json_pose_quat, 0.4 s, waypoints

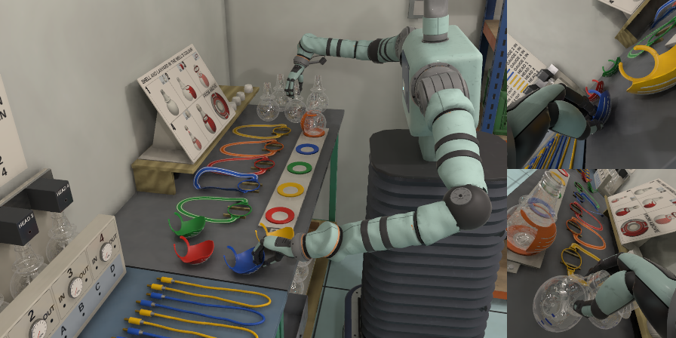R 455 -514 918, 0 0 -100, 59 81 0, 31, tips 13 17 104, 20 61 105, 5 59 105. L 447 448 826, 49 -8 -87, -86 14 -50, 0, tips 13 -34 103, 20 -44 105, 5 -42 105. Base. Camera 270 1400 1596, 17 -87 -47, -98 -17 -5
{"right": {"position": [0.455, -0.514, 0.918], "rotation": [0.002, -0.311, -0.950, 0.000], "gripper": 0.031, "thumb": [0.013, 0.017, 0.104], "index": [0.020, 0.061, 0.105], "middle": [0.005, 0.059, 0.105]}, "left": {"position": [0.447, 0.448, 0.826], "rotation": [0.169, -0.626, 0.736, -0.195], "gripper": 0.000, "thumb": [0.013, -0.034, 0.103], "index": [0.020, -0.044, 0.105], "middle": [0.005, -0.042, 0.105]}, "base": [0.000, 0.000, 0.000]}

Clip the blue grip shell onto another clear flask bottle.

{"right": {"position": [0.456, -0.511, 0.949], "rotation": [0.004, -0.319, -0.948, -0.002], "gripper": 0.016, "thumb": [0.014, 0.033, 0.100], "index": [0.019, 0.052, 0.103], "middle": [0.005, 0.052, 0.103]}, "left": {"position": [0.446, 0.441, 0.868], "rotation": [0.160, -0.630, 0.732, -0.206], "thumb": [0.016, -0.056, 0.092], "index": [0.017, -0.034, 0.100], "middle": [0.004, -0.031, 0.098]}}
